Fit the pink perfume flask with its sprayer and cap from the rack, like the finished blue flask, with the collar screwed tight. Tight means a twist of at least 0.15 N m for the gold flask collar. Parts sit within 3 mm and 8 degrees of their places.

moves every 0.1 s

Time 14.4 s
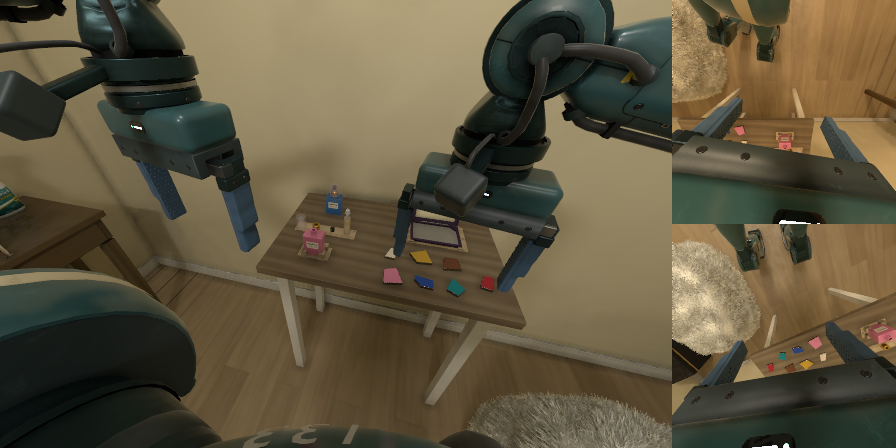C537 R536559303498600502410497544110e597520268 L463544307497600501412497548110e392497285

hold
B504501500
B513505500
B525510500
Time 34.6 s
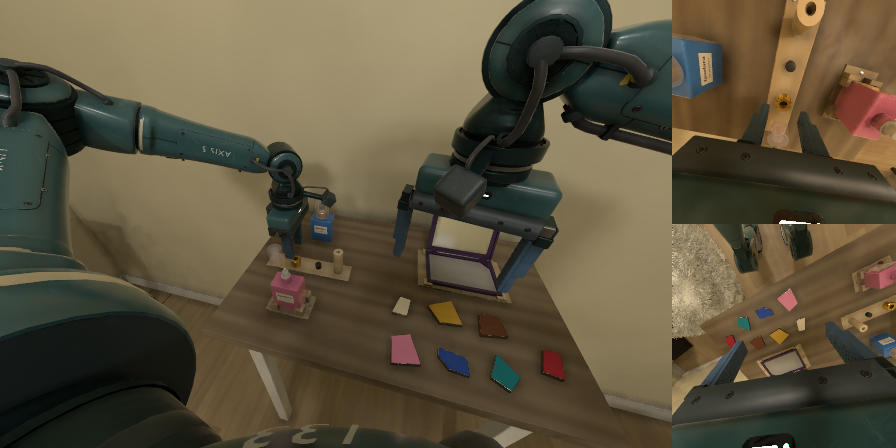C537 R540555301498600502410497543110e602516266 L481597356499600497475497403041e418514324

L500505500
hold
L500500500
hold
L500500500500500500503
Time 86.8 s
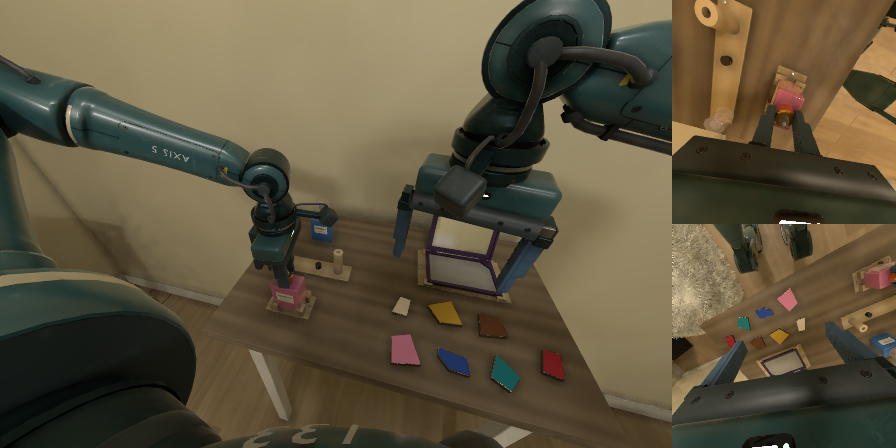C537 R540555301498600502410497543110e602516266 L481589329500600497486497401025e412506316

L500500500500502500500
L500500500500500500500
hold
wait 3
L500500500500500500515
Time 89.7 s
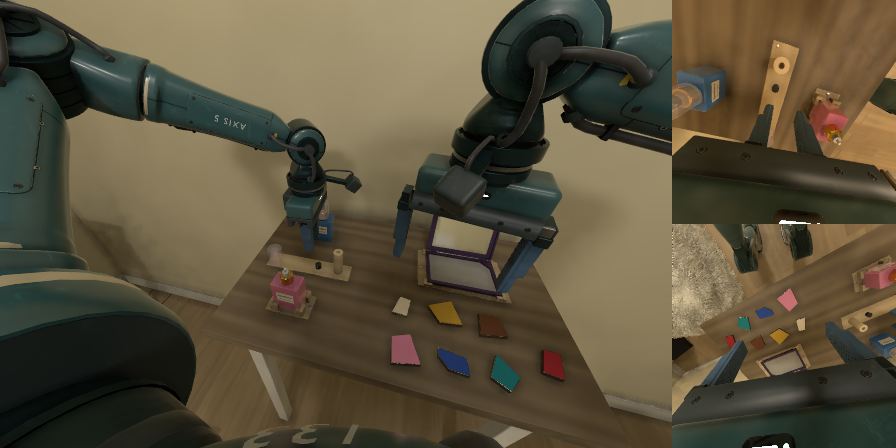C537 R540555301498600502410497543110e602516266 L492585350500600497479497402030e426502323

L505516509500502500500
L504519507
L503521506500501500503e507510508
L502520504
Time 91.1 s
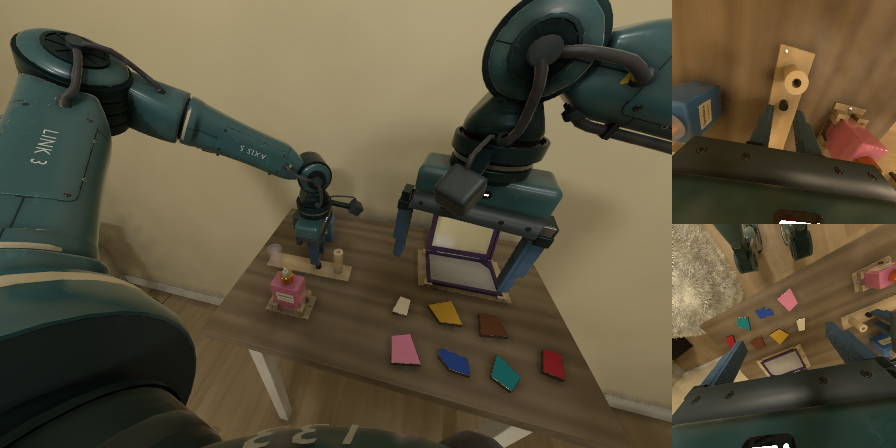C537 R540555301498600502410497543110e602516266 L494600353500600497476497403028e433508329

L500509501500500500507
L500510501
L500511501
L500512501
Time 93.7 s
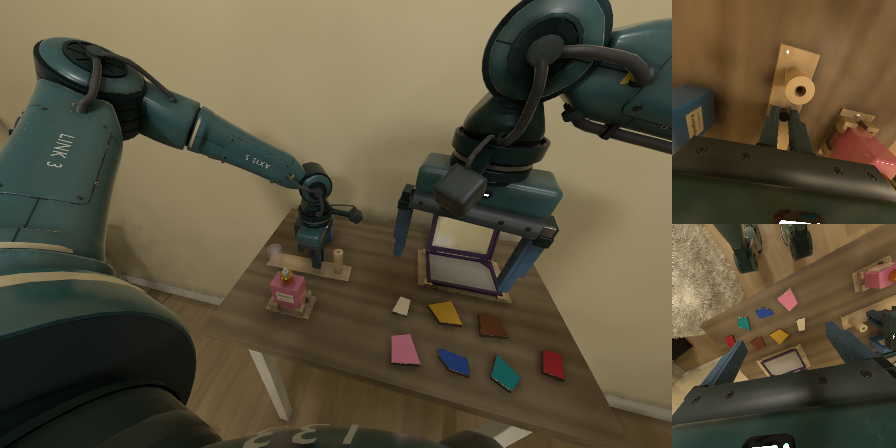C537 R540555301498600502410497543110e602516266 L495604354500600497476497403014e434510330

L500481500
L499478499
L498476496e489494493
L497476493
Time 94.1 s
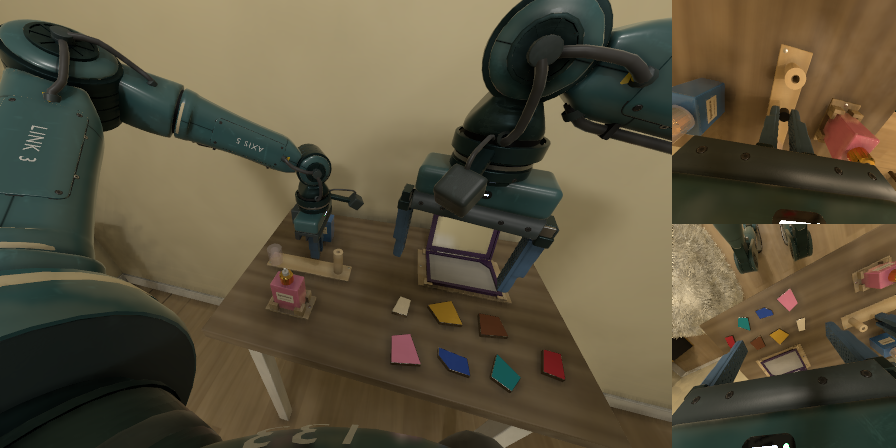C537 R540555301497600502410497543110e602516266 L494595353500600497476497403014e431507327

L496477492500501500500
L495478491
L494480488
L493482486
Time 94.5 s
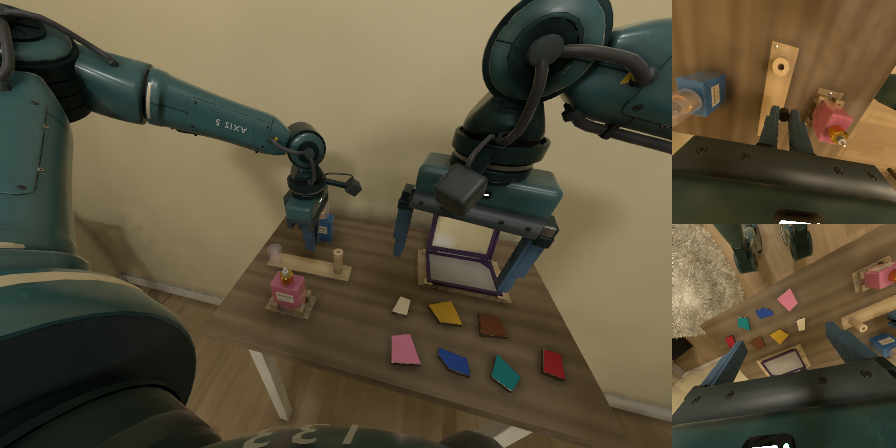C537 R540555301497600502410497543110e602516266 L492585349500600497475498403014e425503323

L491483483
L490485481
L489489480
L490492480
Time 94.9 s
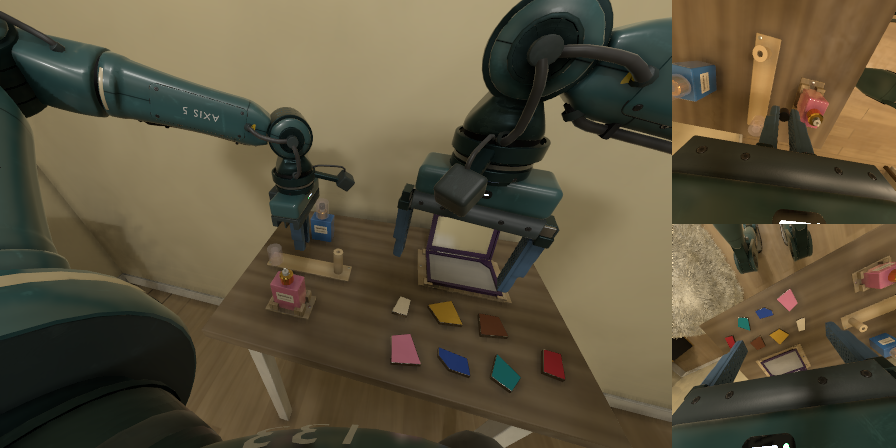C537 R540555301497600502410497543110e602516266 L488578341500600497475498403014e418501318

L490496480
L490500480
L490502483
L492503486499501500500
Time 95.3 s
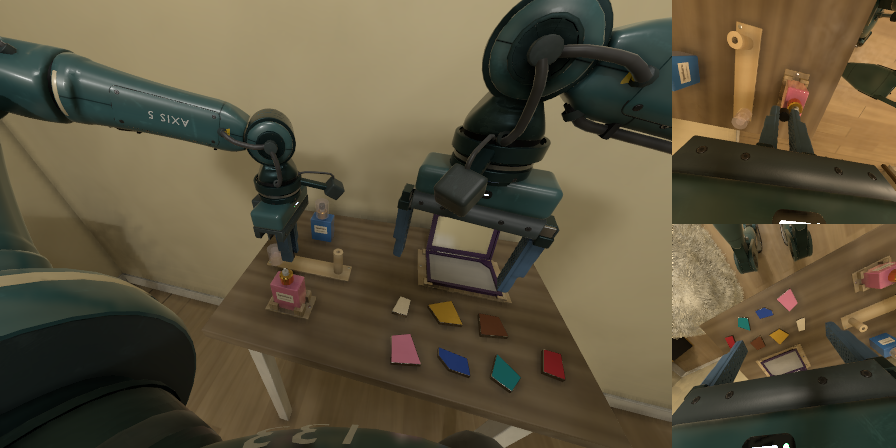C537 R540555301497600502410497543110e602516266 L483578332500600497475498403014e412502314

L494503489
L495503492
L497502496
Le499503502
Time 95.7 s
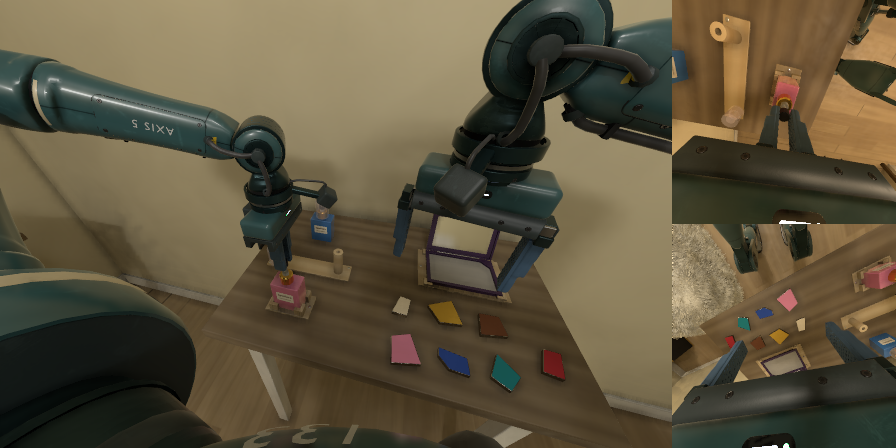C537 R540555301497600502410497543110e602516266 L481579329500600497474497404014e409504312

hold
hold
hold
L500501499
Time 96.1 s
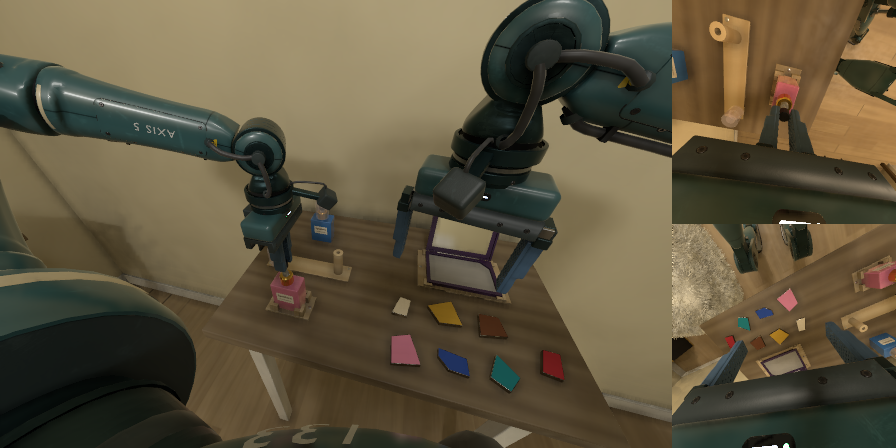C537 R540555301498600502410497543110e602516266 L481579329500600497474497404014e409505313

L500503499
L500503500
L500503501
L500503501
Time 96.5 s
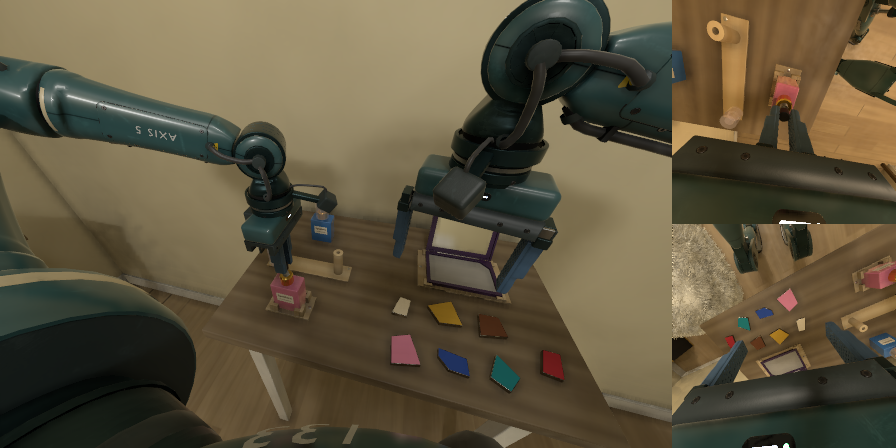C537 R540555301498600502410497543110e602516266 L481581329500600497474497404014e409505313

L500503500
L499503500
L499503500
L500503500
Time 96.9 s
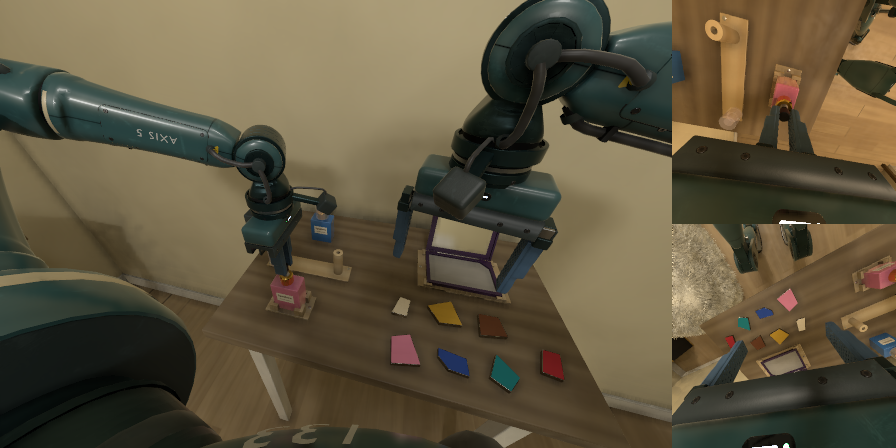C537 R540555301498600502410497543110e602516266 L481582329500600497474497404014e409506314

L500504500
L499500500
hold
hold
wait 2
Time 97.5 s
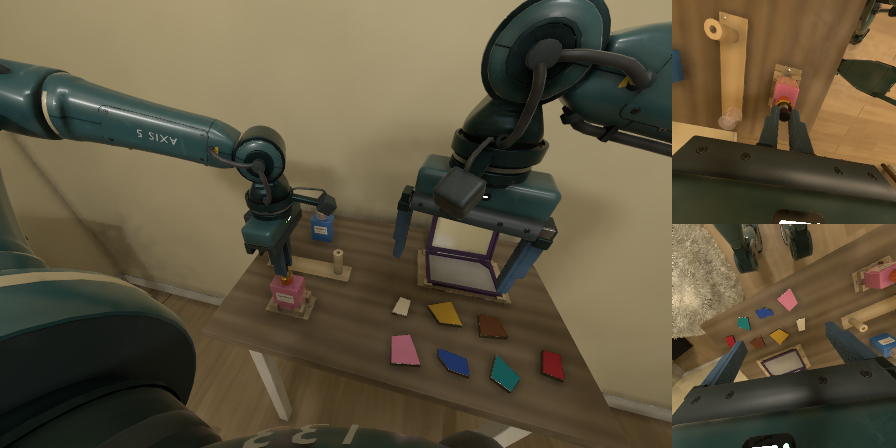C537 R540555301498600502410497543110e602516266 L481582328500600497474497404014e409506313

hold
L500500501500500500492
L500501501
L500503500
L500504500
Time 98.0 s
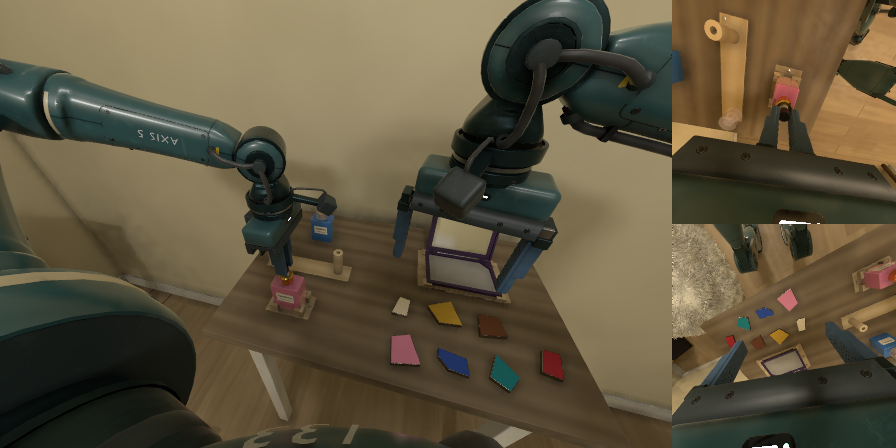C537 R540555301498600502410497543110e602516266 L481582329500600497474497404014e409506314

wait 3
L499504500
hold
L499503501
hold
hold
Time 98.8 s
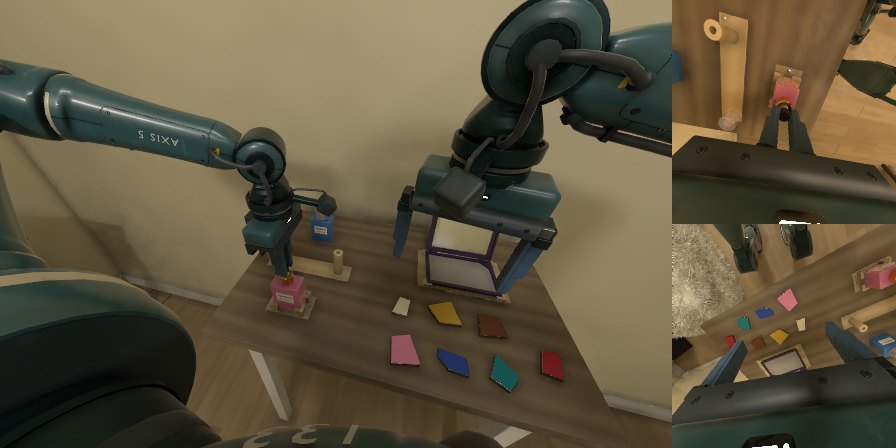C537 R540555301497600502410497543110e602516266 L481582329500600497474497404014e409506314

L500503500
L500504500
hold
L499504500
L499505500
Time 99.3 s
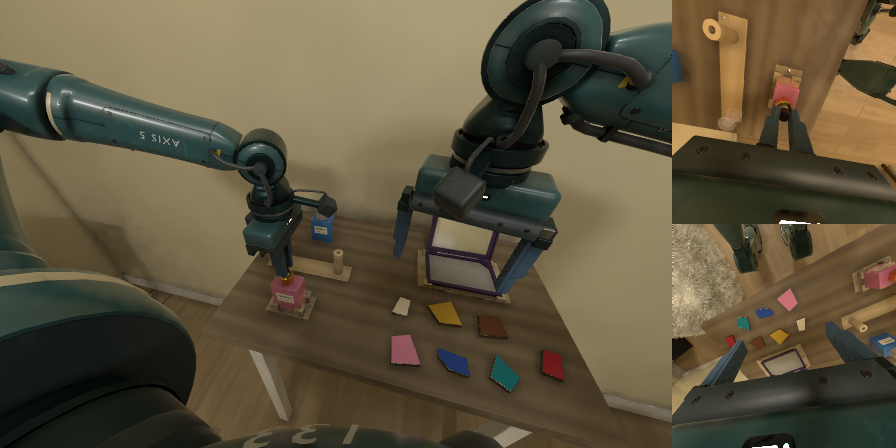C537 R540555301498600502410497543110e602516266 L481583329500600497474497404014e409506314

hold
L500505500
hold
L499506500
hold
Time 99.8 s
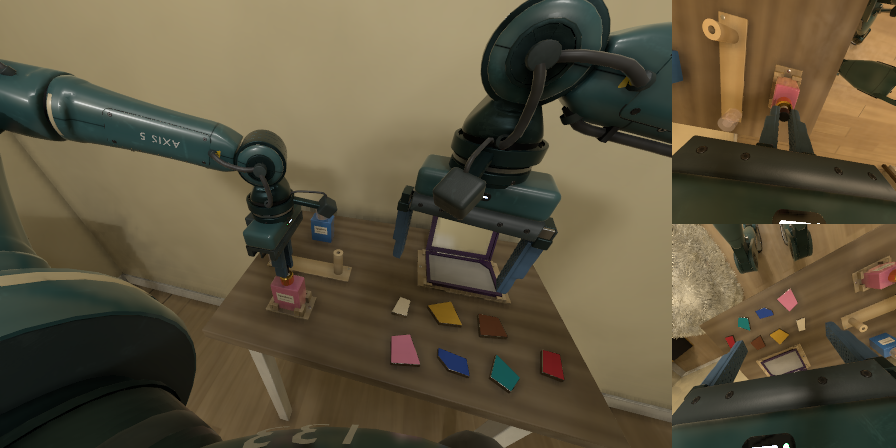C537 R540555301498600502410497543110e602516267 L481583329500600497474497404014e410506314

hold
L499505500499500501500
L500500501500500500500
hold
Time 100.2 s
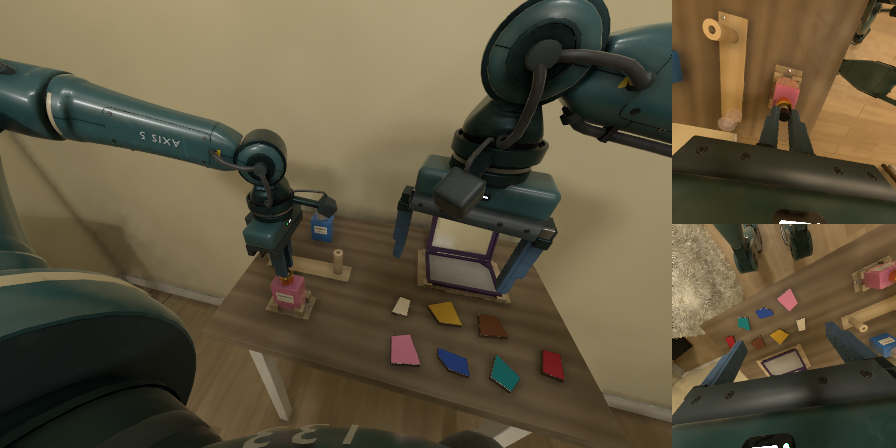C537 R540555301497600502410497543110e602516266 L481583329500600497474497404014e410506314

L500501500
hold
hold
L500501500500500500515
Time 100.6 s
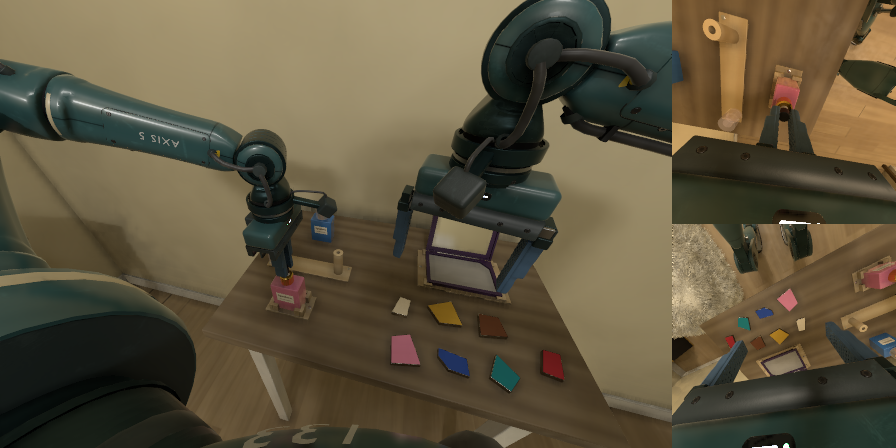C537 R540555301498600502410497543110e602516266 L481583329500600497474497404014e409506314

L500501500500500500512
hold
hold
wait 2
L500495500
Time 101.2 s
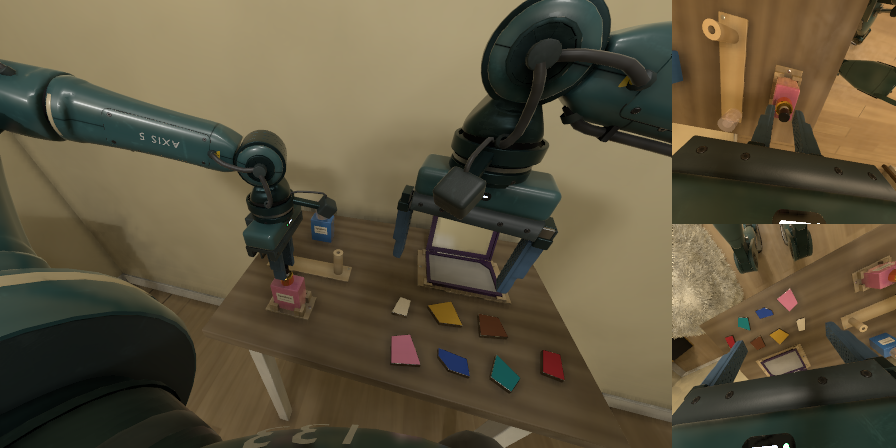C537 R540555301498600502410497543110e602516266 L481583329500600497474497404026e410506314

L500490500500500500505
L500487500
L500486502500500500509
L496488510
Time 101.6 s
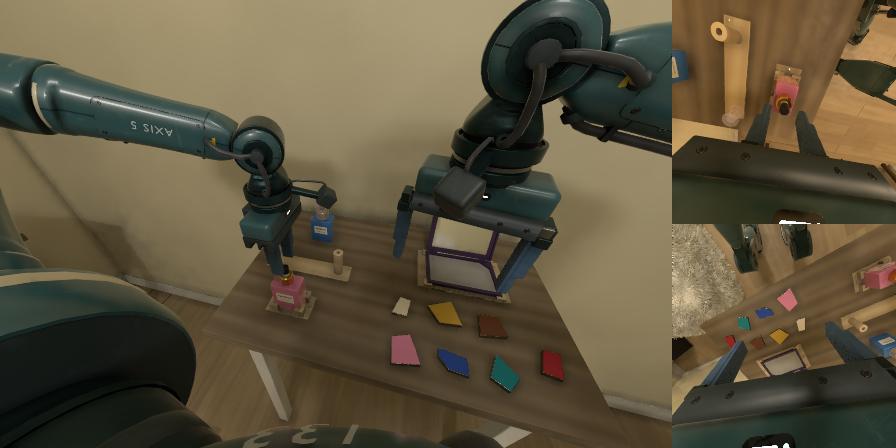C537 R540555301498600502410497543110e602516266 L481578329500600497474497404036e409505312

L491491519500500500504
L488496524
L487499526500499500505
L488503526
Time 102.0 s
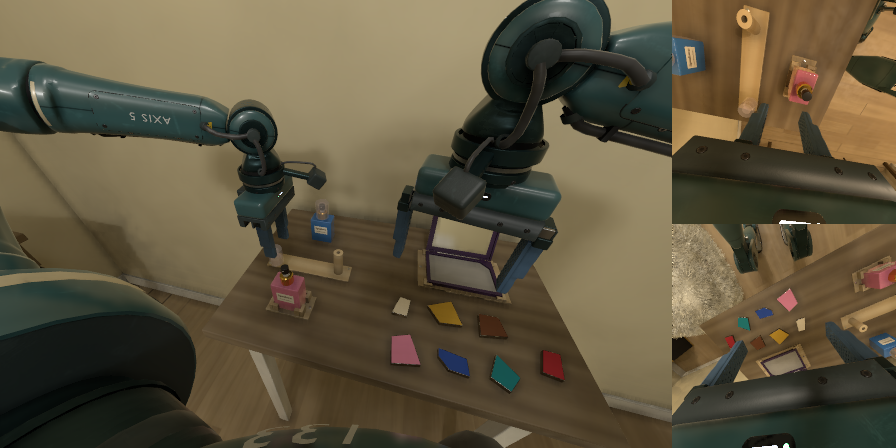C537 R540555301497600502410497543110e602516266 L477575339501600497474497403045e406507311

L489507525500500501505
L489510524
L490511524500500500503
L491513521
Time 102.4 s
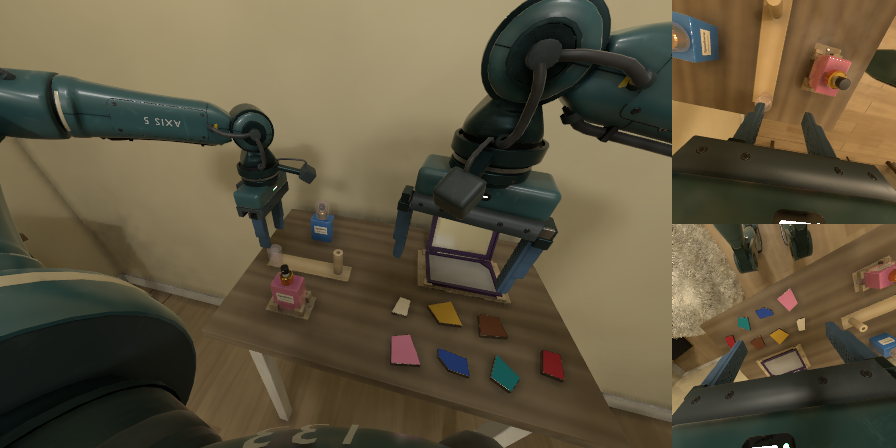C537 R540555301498600502410497543110e602516266 L472579349500600496475496403053e406509313

L492514518
L493516515
L495518513
L497519510
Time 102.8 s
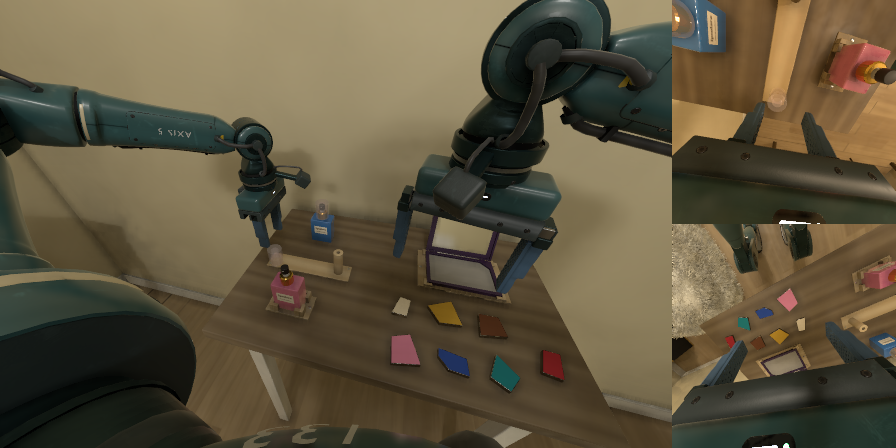C537 R540555301498600502410497543110e602516266 L469587356500600496475496403053e408512316

L497518507
L498515504
L499511502
L500505501501499500500
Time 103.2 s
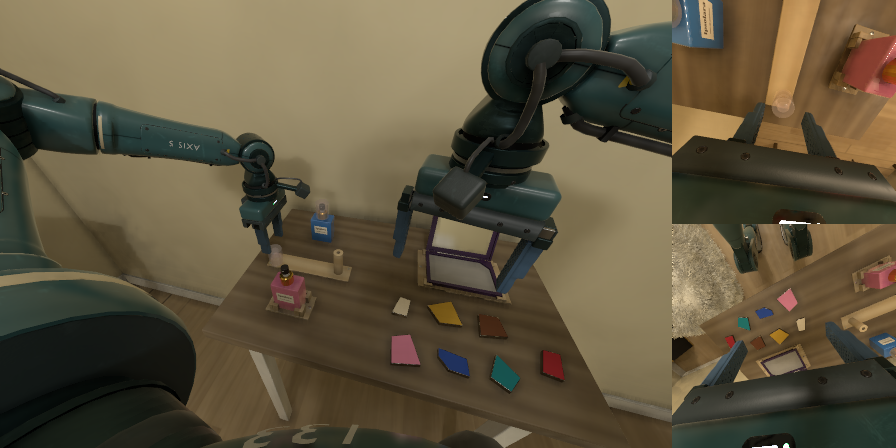C537 R540555301498600502410497543110e602516266 L468593359500600496475497403053e409513318

hold
hold
L500503500500500500503
L500507500500500500495e500505502
